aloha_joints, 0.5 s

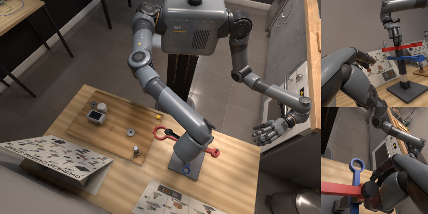R joints 86 18 -64 46 119 -94 -91, 601 46 289, 2 3 -100, -73 69 0, 35, tips 17 19 124, 26 72 125, 6 69 125, -13 40 67. L joints 7 19 39 95 93 -96 -43, 495 353 209, 15 -73 -67, -68 41 -61, 96, tips 17 13 122, 29 -106 123, 6 -107 125, -18 -107 121. Torso joints 748. Base. Camera 842 -93 976, -51 -3 -86, -8 100 1
[0.117, 0.329, 0.677, 1.651, 1.628, -1.679, -0.753, 1.00, 0.017, 0.013, 0.122, 0.029, -0.106, 0.123, 0.006, -0.107, 0.125, -0.018, -0.107, 0.121, 1.510, 0.317, -1.109, 0.804, 2.071, -1.636, -1.586, 0.36, 0.017, 0.019, 0.124, 0.026, 0.072, 0.125, 0.006, 0.069, 0.125, -0.013, 0.040, 0.067, 0.748, 0.000, 0.000, 0.000]

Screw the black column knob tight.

[0.117, 0.330, 0.678, 1.664, 1.630, -1.680, -0.740, 1.00, 0.017, 0.013, 0.122, 0.029, -0.106, 0.123, 0.006, -0.107, 0.125, -0.018, -0.107, 0.121, 1.501, 0.444, -1.174, 0.993, 2.129, -1.469, -1.385, 0.16, 0.020, 0.050, 0.115, 0.025, 0.055, 0.120, 0.006, 0.056, 0.119, -0.013, 0.040, 0.061, 0.743, 0.000, 0.000, 0.000]
